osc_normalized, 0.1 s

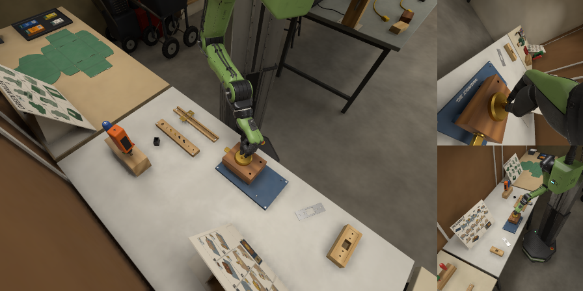R 356 -204 118, 24 -38 -89, 89 46 5, 0, tips 13 39 124, 16 54 126, 7 45 63, -10 43 56. Base. Camera 718 -422 806, -52 17 -84, 30 95 1

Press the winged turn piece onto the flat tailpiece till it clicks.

[0.000, 0.000, 0.000, 0.000, 0.000, 0.000, 0.99, -0.002, -0.038, 0.028, -0.010, 0.038, 0.031, 0.000, 0.000, 0.000, 0.000, 0.000, 0.000, 0.000, 0.000, 0.000]
